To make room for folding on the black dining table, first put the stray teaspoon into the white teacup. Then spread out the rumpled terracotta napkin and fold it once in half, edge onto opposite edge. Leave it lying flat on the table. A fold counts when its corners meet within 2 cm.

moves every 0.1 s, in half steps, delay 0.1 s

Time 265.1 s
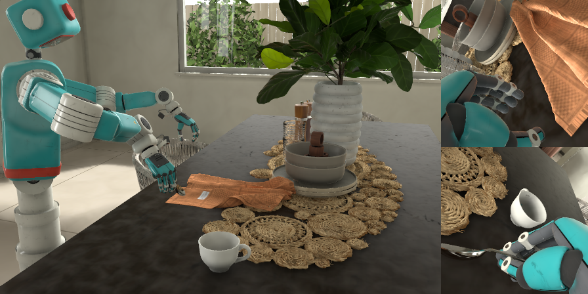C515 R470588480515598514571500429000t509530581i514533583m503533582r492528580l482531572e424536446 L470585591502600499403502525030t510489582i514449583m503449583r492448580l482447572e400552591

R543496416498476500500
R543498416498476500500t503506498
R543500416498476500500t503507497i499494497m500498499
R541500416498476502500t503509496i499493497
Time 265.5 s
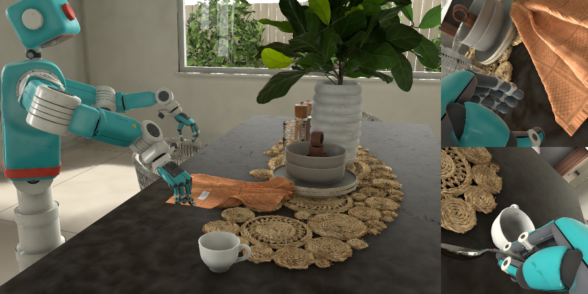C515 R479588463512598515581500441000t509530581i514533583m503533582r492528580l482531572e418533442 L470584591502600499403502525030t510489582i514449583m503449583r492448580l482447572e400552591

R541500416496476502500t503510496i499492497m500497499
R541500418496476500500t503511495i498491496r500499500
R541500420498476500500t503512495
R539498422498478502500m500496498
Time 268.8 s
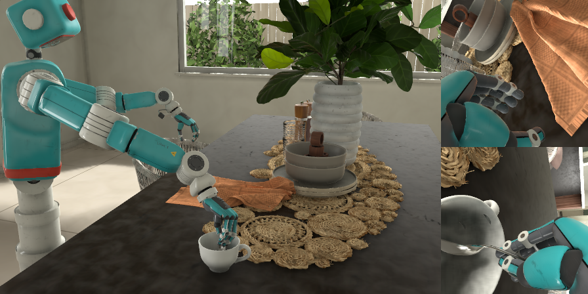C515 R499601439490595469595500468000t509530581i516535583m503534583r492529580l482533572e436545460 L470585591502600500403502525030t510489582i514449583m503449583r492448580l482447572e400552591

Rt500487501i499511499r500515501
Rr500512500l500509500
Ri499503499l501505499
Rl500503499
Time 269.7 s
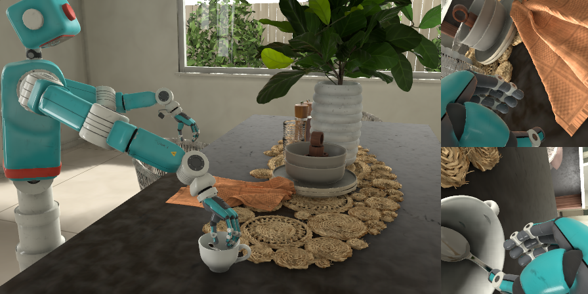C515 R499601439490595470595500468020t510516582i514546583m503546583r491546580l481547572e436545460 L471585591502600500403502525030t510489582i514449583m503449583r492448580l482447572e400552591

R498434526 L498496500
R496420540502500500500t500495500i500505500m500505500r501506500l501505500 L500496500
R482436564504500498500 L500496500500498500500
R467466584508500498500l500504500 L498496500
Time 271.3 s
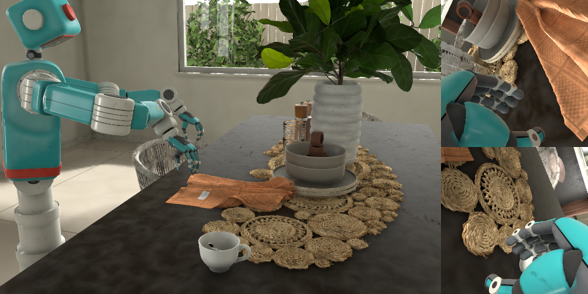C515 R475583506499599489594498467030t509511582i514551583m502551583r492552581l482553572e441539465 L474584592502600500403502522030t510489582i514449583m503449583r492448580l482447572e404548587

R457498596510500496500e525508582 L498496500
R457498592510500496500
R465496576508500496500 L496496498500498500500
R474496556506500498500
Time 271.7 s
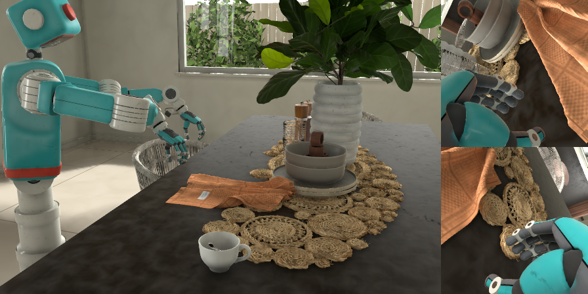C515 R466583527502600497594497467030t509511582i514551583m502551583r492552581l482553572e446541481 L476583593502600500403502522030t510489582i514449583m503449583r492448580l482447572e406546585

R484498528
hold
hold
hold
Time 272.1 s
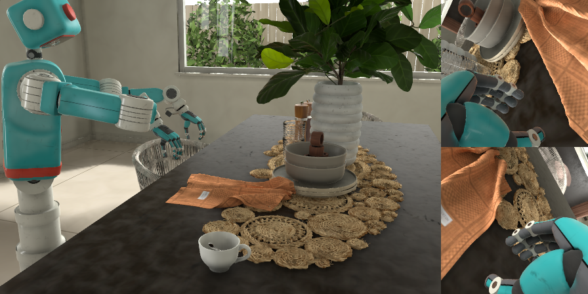C515 R463582534503600499594497466030t509511582i514551583m502551583r492552581l482553572e446543488 L476583593502600499402502521030t510489582i514449583m503449583r492448580l482447572e407545584

hold
hold
R500500498
hold
R500500498
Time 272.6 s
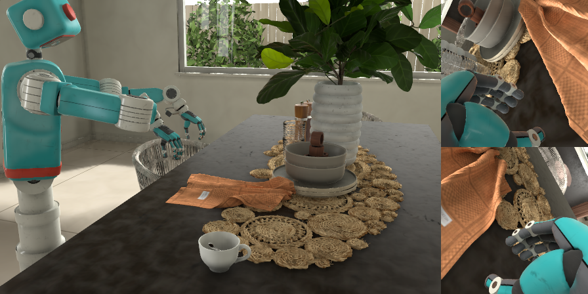C515 R463583534503600499594497466030t509511582i514551583m502551583r492552581l482553572e446543488 L476583593502600500402502521030t510489582i514449583m503449583r492448580l482447572e407545584

hold
R498498498
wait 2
R496504500e498514502 L492502498
R498516500e496540502 L492514498e504516494
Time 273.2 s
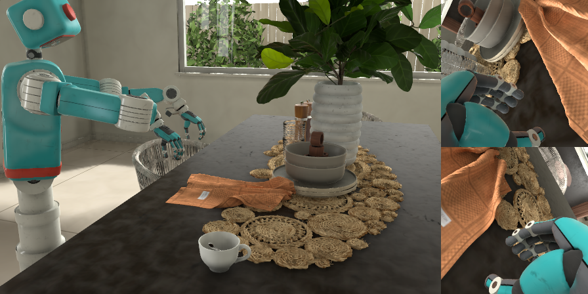C515 R464583534502600499594497466030t509511582i514551583m502551583r492552581l482553572e446543488 L476583593502600500402502521030t510489582i514449583m503449583r492448580l482447572e407545584

R498530500e494566502 L492530496e502540498
R498542498e492580502 L492544496e502552500
R498552498e490584502 L492552498e504552496
R496548500e492574504 L492546498e504550498
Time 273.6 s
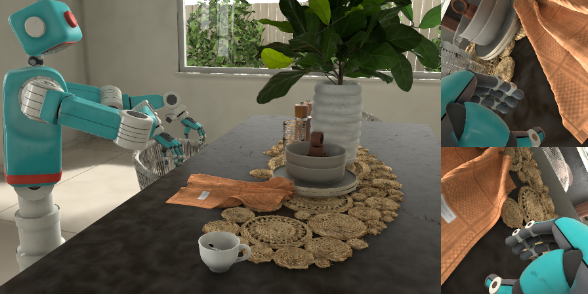C515 R464589534502600499594498466030t509511582i514551583m502551583r492552581l482553572e445555487 L476590593502600499402502521030t510489582i514449583m503449583r492448580l482447572e407552584

R496542500e496562506 L492540496e502548502
R498538500e500552504 L492536496500500500500e502546504
R498536500e504544504 L492536496e502548502
R498538498e506540502 L492538498e502548502
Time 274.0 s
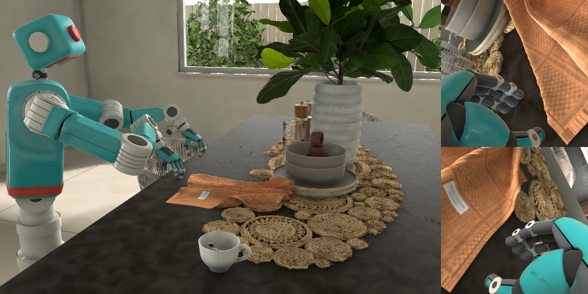C515 R464600534502600499594498466030t509511582i514551583m502551583r492552581l482553572e444571488 L476601593502600499402502521030t510489582i514449583m503449583r492448580l482447572e406567585

R498538498e506536502 L492538498e502548500
R496538500e508534502 L494536498e504546500
R496536500e508534504 L494534498e504546500
R498528498e510532504 L494526498e504546502
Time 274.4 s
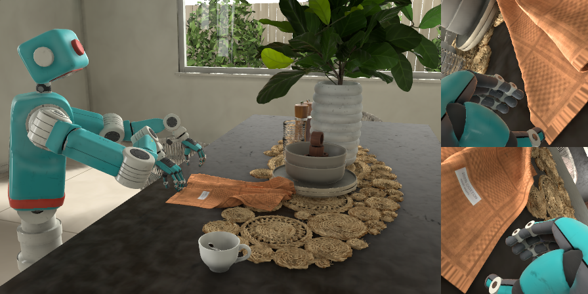C515 R464608534503600499594497466030t509511582i514551583m502551583r492552581l482553572e445577488 L476608593502600499402502521030t510489582i514449583m503449583r492448580l482447572e406575586

R498514498e508520502 L494512498e504530502
Le504508498
hold
hold
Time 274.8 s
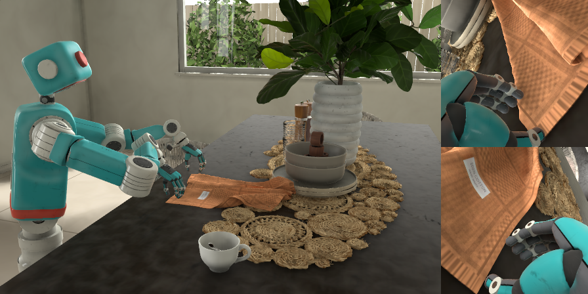C515 R464611534503600499594497466030t509511582i514551583m502551583r492552581l482553572e446582488 L476612593502600499402502521030t510489582i514449583m503449583r492448580l482447572e406583586

R498500500
hold
R498508502 L500506502
R500524506500498500500 L510520506500500498500
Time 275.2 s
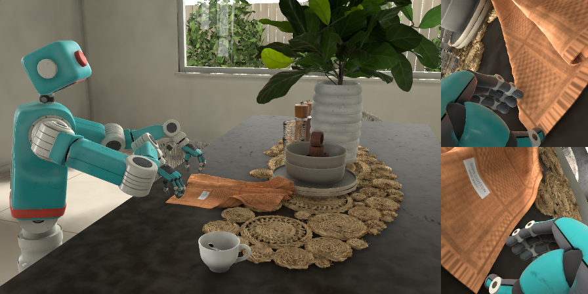C515 R464612534503600499594497466030t509511582i514551583m502551583r492552581l482553572e446582488 L476612593502600499402502521030t510489582i514449583m503449583r492448580l482447572e406583586

R500530506 L508528504
R500526502 L500526500
R498518500 L494518498
R498514500 L492514498
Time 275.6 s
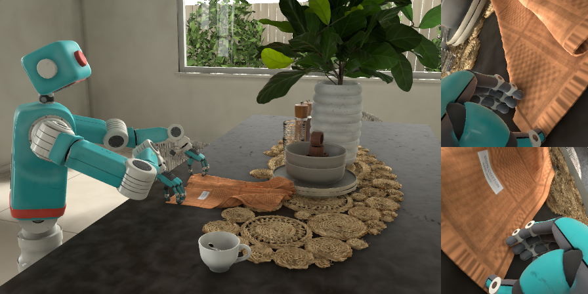C515 R464617535503600499594497467030t510511582i514551583m503551583r492552581l482553572e445584488 L478616594503600499402503521030t510490582i514449583m503450582r492448580l482447572e410578584

R500512500t500499501 L494510498m500499501
R500508500t500498501 L494508500
R500506500 L494506500i500500499
R498504498t501499501i500499500m500499500r500499500l500498500 Lt501500500i500502499r500501500l500502500
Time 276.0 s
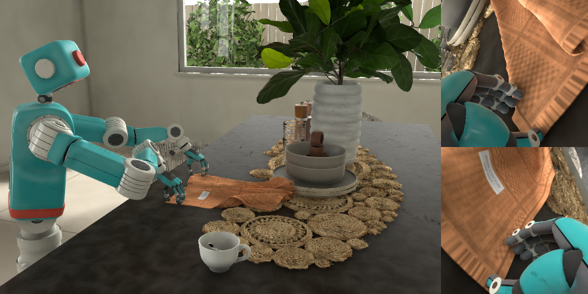C515 R464617535502600500594498467030t509511582i514551583m502551582r492552581l482553572e445584489 L478617594503600500402503521029t510489582i514449583m503449582r492448580l482447572e410577583

Rt501503501i500495500m500496500r500495500l500494500 Lt500496501i500505500m500504501r500505500l500505500
Rt501504500 L494504498t500496500l500505500
R498502498i500495500m500496500r500494500l500494500 Li500504500m500504500r500505500l500505500
Rt500504500i500495500m500496500r500494500l500495500 L494504498t500494500i500505500m500505500r500505500l500505500
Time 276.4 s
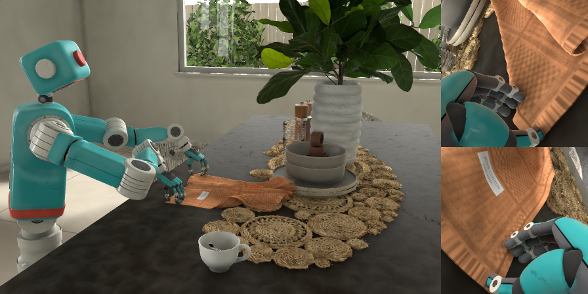C515 R464617535502600499595498467024t509513582i514546583m502547582r492547581l482547572e445584488 L478616594503600500402503521024t510487582i514454583m503452582r492453580l482453572e410577583

Rt500504500i500495500m500496500r500494500l500495500 Li500505500r500505500l500505500
Rt501499500i500495500m500496500r500494500l500495500 Li500505500m500504501r500506500l500505500
Ri500495500m500496500r500494500l500495500 Lt500494500i500505500m500504501r500506500l500505500
R498504500i500495500m500495500r500494500l500496500 Li500505500m500504501r500506500l500505500
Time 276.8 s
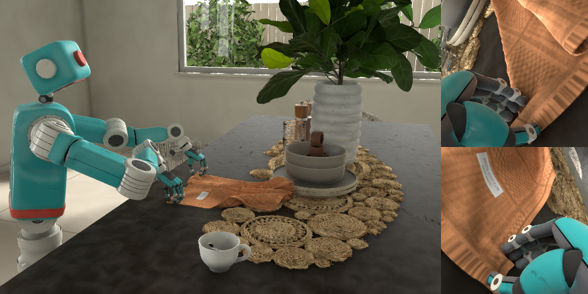C515 R464617535502600499594498467019t509513582i514541583m502543582r492540581l482541572e445584488 L478616594503600500402503521016t509483582i514459583m503456582r492459581l482458572e410578583

Ri500494500r500494500l500495500 Lt501494500i500505500m500504501r500506500l500505500
Ri500494500m500496501r500494500l500495500 Lt501494500i500506500m500504501r500506500l500505500
Ri500494499m500496500r500494499l500495500 Lt501494499i500506499m500504500r500506500l500505500
Ri500493498m500495500r500494499l500495500 Lt500493500i500506499m500504501r500506500l501505500
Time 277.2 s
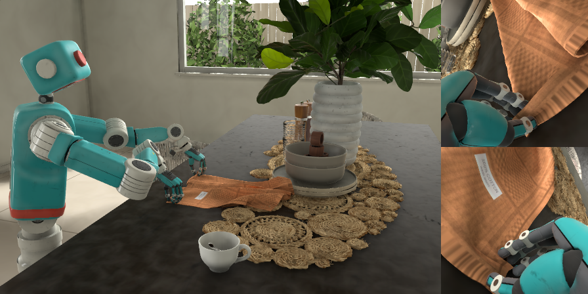C515 R464617535502600499594498467013t509513582i514534583m502537583r492532581l481534572e445584488 L478616594503600500402503521003t510477583i514465583m503463582r492467581l481465572e410578583

Rm500495500l501496500 Lt500493500i500506498m500504501l501505500
Rm500496501l501497500 Lt500495499m500504500r500503499
Ri500498499m500495500 L492504500t500497499m500502500
Rm500495500 Lt503476490i498512494m500507497
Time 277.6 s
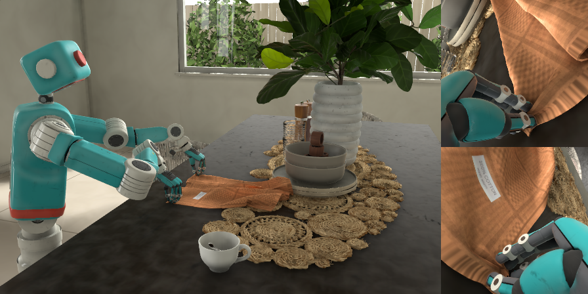C515 R464617535502600499594498467008t509513582i514530582m502532583r492528580l482531572e445584488 L478616594503600500402503521001t509476584i515466583m503465583r492471580l482470572e410577583

Rt501513498i499497499m500498499 Lt506461478i496519489m501510495
Rt503529490i498490495m501496497 Lt508455466i496524484m501513493
Rt506539477i497482487m502491493
Rt507537475i497480485m502489493 Lm503512493
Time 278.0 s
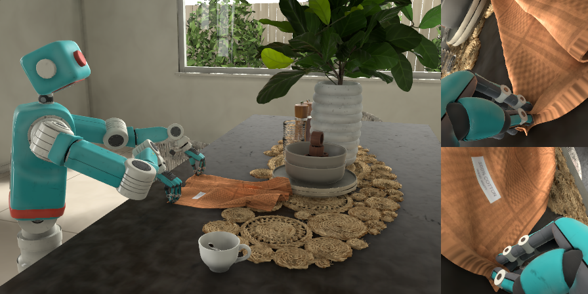C515 R464617535502600499594498467001t509519581i514529581m503531582r492528580l482530572e445584489 L478616594503600500402503521000t509473583i515467583m502466583r492472580l482470572e410577584

Ri496480485m501487492 Lt509458466
Rt507536475
Rt507537474i495479484m502486492
R498504498m502486492
hold
R496494494500498500500t507538473 L492494494500500500500
R494480488500496500500 L488478490500500498500
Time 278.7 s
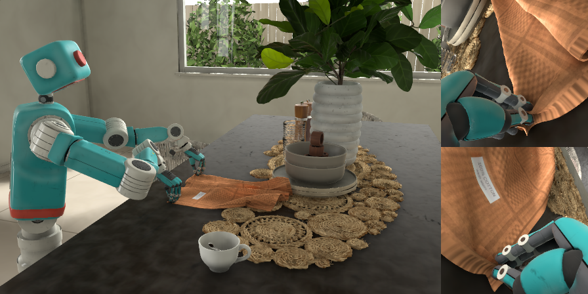C515 R464616535502600499594497467000t509520581i514529581m503530583r492528580l482530572e445584488 L478616594503600499402503521000t509473583i515467583m502466583r492472580l482470572e410577584

R492458480500496500500e512466480 L486458486500498496500
R488440472500494500500i495479484e516446474 L480442484498496494500
R486434470500492500500e514440468 L480436482498496492500
R486438472500492500500e508446474 L482438482500496492500
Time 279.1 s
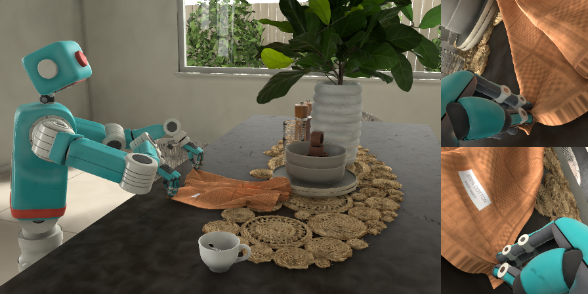C515 R463609531502600499596498471000t509521581i514530582m502530584r492528580l482530572e447578484 L477609592506600499402506520000t509473583i515467583m502466583r492472580l482470572e406583587

R490456480e504460482 L488456488
R496480490t507537473 L492480494498498498500
hold
hold
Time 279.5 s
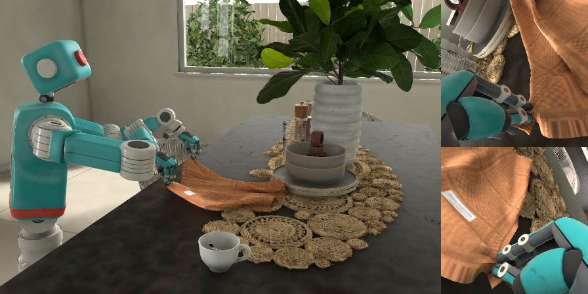C515 R461600527502600500597498474000t510521581i514530582m502530584r492528580l482530572e448569480 L474600590509600499402509518000t509473583i515467583m502466583r492472580l482470572e404584588

hold
R496498500m503486490
hold
L494498498
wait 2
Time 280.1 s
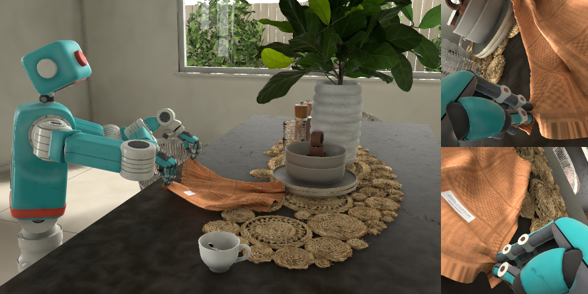C515 R461600527502600499597498474000t510521581i514530582m502530584r492528580l482530572e448569480 L474600589509600498402509518000t509473583i515467583m502466583r492472580l482470572e404584588

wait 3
R496484494500498500500e502484492 L492484496
R492464484500494500500e500466484 L490466490500498496500
R488438474500492500500e496446470 L486440484500496492500e500482514
R486418464500490502500e488430460 L482420480498494492500e502472516
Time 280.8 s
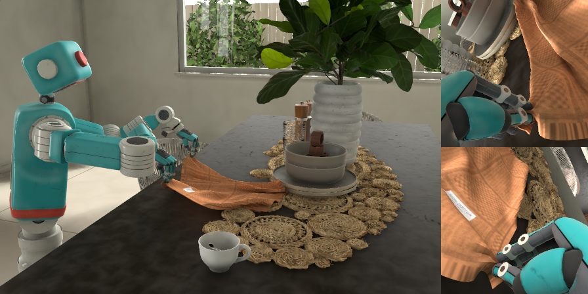C515 R461596526502600499597498476000t510521581i514530582m502530584r492528580l482530572e448566478 L474596589510599499402510517000t509473583i515467583m502466583r492472580l482470572e404584589

R484408460500490502500e478426454 L480412478498494492500e504482504
R484408458500490502500e470432454 L480412476498494490500e512468502
R484408458500488502500e464440456 L482410474500494490500
R482410456502488500500e460454454 L478408472500496490500
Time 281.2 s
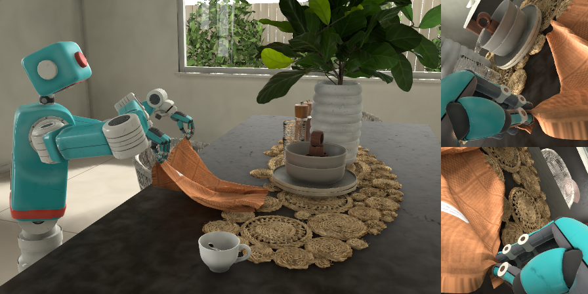C515 R458578517501600500599499483000t510521581i514530582m502530584r492528580l482530572e444550468 L470579584517599498402517513000t509473583i515467583m502466583r492472580l482470572e405579591

R480416448502488496500i495478484e460476454 L472410466498496492500e514454500
R478422440502486494500 L468414458498496492500e510448502
R474430432504482492500 L462420450498496494500e506444504
R471438424506482488500 L458428442498498496500e504442502
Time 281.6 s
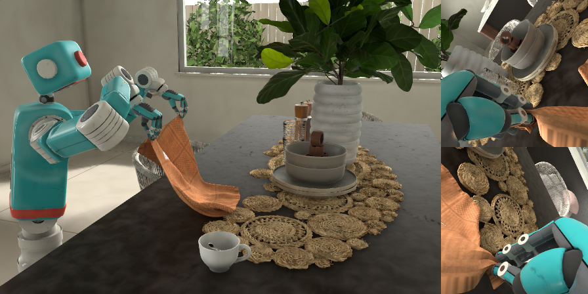C515 R455560506503600501600497493000t510521581i514530582m502530584r492528580l482530572e434544457 L466559577523597498403523509000t509473583i515467583m502466583r492472580l482470572e407569592

R469448418508482484500 L456438438500498498500e504446496
R467456414508480482500 L456448438e500446496
R467462412508480482500e472526476 L460460446e496448498
R467464410508480482500e454548468 L464468454e492452498
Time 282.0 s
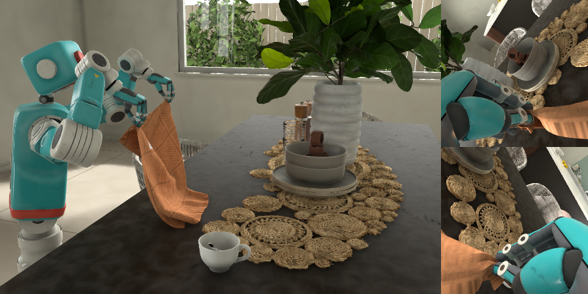C515 R448547486515598510598484508000t511522581i514531582m502530583r492528580l482530572e422555444 L456545562525597499404525508000t509473583i515467583m502466583r492472580l482470572e407554591

R465466410508478480500m503487491e448542472 L466470458e492452494
R463466410508478478500e450532478 L466470456e490454494
R465466410508480480500e456522484 L466470456e488452490
R467466410508480480500e460510488 L466470456e486448486
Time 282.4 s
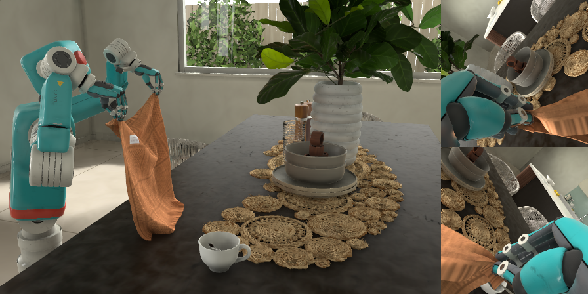C515 R442541469525595518594471520000t511522581i514531582m502529583r492528580l482530572e413561440 L450539553525597499404525508000t509473583i515467583m502466583r492472580l482470572e406546591

R467466410508480480500e460498490 L468470456e484448484
R467466412508480482500e460486492 L468470458e482450482
R472472428506484484500e468480494 L472476466e482458484
R480478450504490488500e478482498 L480484478e486470488
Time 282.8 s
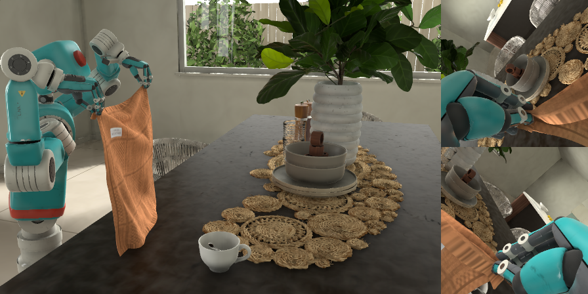C515 R436533448535589530584456533000t512523581i515532582m502529583r492528580l482530572e403560438 L443532543525597499404525508000t509472583i515467583m502466583r492472580l482470572e401532586

R488486476502494492500e488488498 L490490490e492484494
R494494494 L496496498m502513492
hold
R498500500
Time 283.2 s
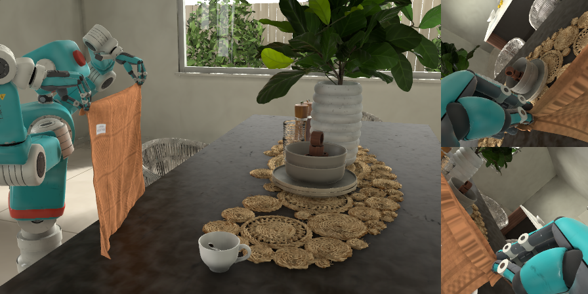C515 R434531443538586533580451535000t512523581i515532583m502529583r492528580l482530572e401558437 L441531541525597498403525508000t509472583i515466583m502465583r492472580l482470572e400530586

hold
hold
Ri494476483
hold
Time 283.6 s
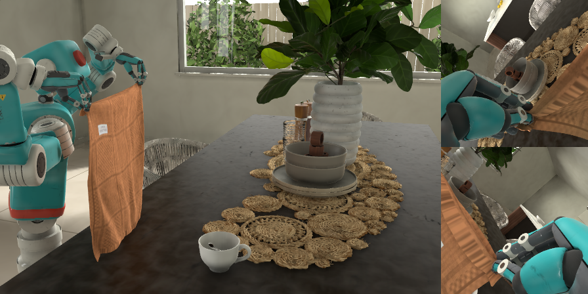C515 R434531443538586533580451535000t512523581i515532583m502529583r492528580l482530572e401559437 L441531540525597498403525508000t509472583i515467583m502465583r492472580l482470572e400530586

hold
R496498502 L496498504
hold
hold
